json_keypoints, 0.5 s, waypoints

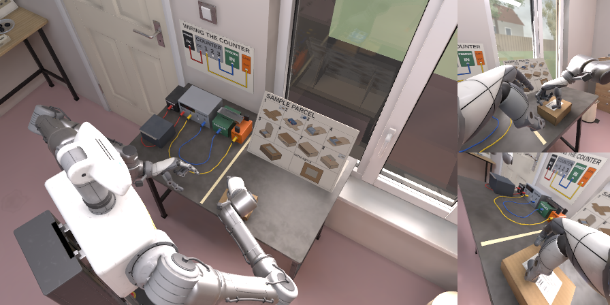R 485 92 48, -5 24 -97, 55 82 17, 22, tips 16 25 121, 17 79 123, 7 47 80, -11 44 71. L 360 183 169, 36 -62 -70, -89 0 -46, 50, tips 11 -6 134, 16 -96 136, 7 -48 81, -11 -44 71. Base. Camera 51 -558 1463, 33 47 -82, 79 -62 -4
{"right": {"points": [491.3, 63.6, 164.3, 473.3, 74.8, 44.4, 496.3, 109.4, 51.5], "thumb": [15.5, 24.6, 120.9], "index": [16.8, 78.5, 123.5], "middle": [6.8, 47.2, 80.4], "ring": [-10.8, 43.6, 71.0]}, "left": {"points": [316.1, 256.8, 252.8, 328.8, 183.0, 152.7, 390.8, 183.0, 185.0], "thumb": [11.2, -5.7, 134.2], "index": [16.0, -96.2, 135.8], "middle": [7.0, -47.5, 80.6], "ring": [-10.8, -43.8, 70.9]}, "base": [0.0, 0.0, 0.000]}

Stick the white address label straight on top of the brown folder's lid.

{"right": {"points": [514.7, 73.5, 167.0, 496.2, 84.3, 46.9, 520.4, 120.6, 54.6], "thumb": [15.0, 22.2, 122.6], "index": [16.3, 78.5, 123.4], "middle": [6.8, 47.2, 80.8], "ring": [-10.7, 43.7, 71.0]}, "left": {"points": [317.4, 257.7, 252.2, 330.0, 183.7, 152.2, 391.9, 183.8, 184.3], "thumb": [11.0, -5.8, 134.2], "index": [16.1, -95.8, 135.7], "middle": [7.0, -47.4, 80.6], "ring": [-10.8, -43.7, 70.7]}, "base": [0.1, 0.1, 0.000]}
